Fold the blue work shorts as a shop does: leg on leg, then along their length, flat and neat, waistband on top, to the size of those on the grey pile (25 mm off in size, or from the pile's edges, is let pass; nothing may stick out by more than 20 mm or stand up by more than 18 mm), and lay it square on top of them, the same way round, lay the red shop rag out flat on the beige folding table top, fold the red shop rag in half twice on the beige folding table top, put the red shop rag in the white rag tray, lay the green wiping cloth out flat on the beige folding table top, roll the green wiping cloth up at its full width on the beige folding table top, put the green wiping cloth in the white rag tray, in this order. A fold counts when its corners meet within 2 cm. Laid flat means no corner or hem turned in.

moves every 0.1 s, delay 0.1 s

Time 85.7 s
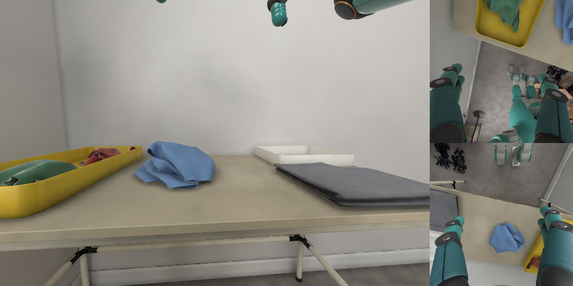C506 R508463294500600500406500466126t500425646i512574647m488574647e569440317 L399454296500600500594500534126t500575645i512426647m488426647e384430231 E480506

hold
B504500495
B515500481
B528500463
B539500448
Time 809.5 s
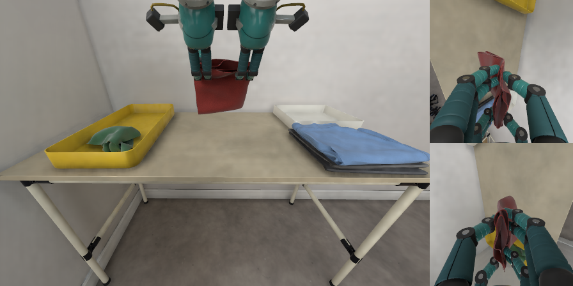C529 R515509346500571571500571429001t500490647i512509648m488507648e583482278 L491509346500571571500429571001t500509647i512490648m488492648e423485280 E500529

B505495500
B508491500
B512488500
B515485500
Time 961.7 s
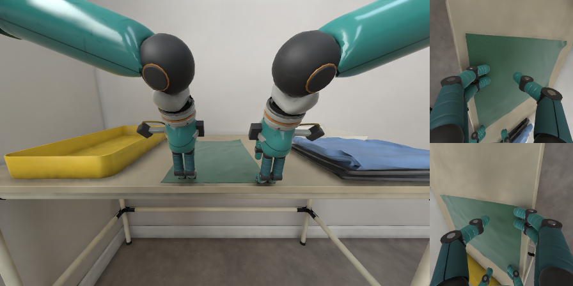C514 R531538336501581559500559419042t500471645i512529647m488530647e599463295 L487538340500581558500442581040t500529645i512472647m488472647e417464301 E500514

R497497501
R495499501
R492499502500499501500
R489499503
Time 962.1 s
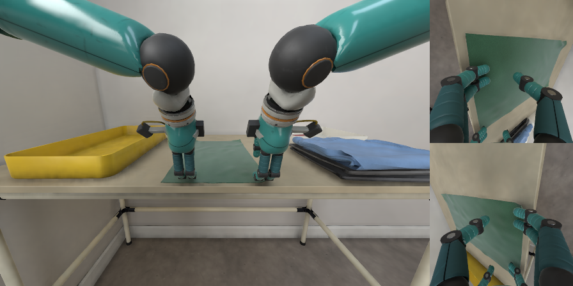C514 R529537337501581559500559419041t500471645i512528647m488529647e598463295 L487538340500581558500442581040t500529645i512472647m488472647e417464301 E500514

R487499504
R486499504
R485500505499500500500
R485500504
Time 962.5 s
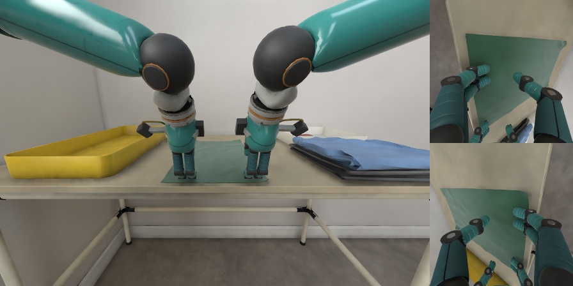C514 R523537338500581559500559419041t500471645i512528647m488529647e593463298 L487538340500581558500442581040t500529645i512472647m488472647e417464301 E500514

R488500503
R492500502
R496500501
hold
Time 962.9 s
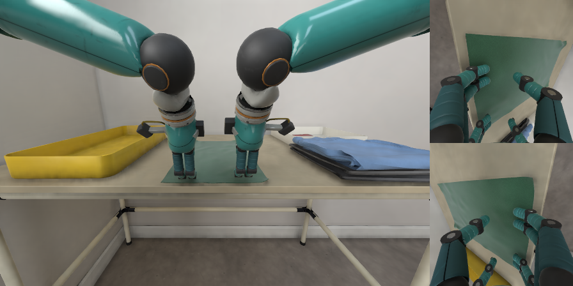C514 R519537340500581558500558419041t500471645i512528647m488529647e589464300 L487538340500581558500442581040t500529645i512472647m488472647e417464301 E500514

hold
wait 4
R500503501 L500500499
R500506501501501500500 L499501499
R500507501 L499502499
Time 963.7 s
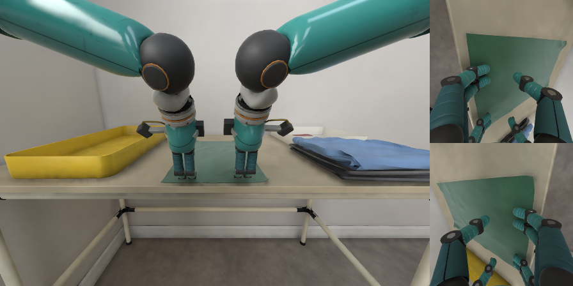C514 R518538340500581559500559419041t500471645i512528647m488529647e588464300 L487538340500581558500442581040t500529645i512472647m488472647e417464301 E500514

R500505501 L499504500
R501503500 L500503500
hold
R500500500 L500500500501500500500
